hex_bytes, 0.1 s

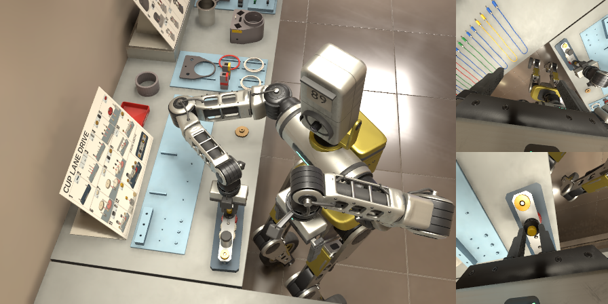R -8 1385 781, 0 100 0, 98 0 -19, 27. L 142 1008 501, 0 100 0, -52 0 85, 110. Base. Camera 1482, -1 81 59, 100 1 0

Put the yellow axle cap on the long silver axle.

80D7F8799800800800B62800800800800800800000800800800
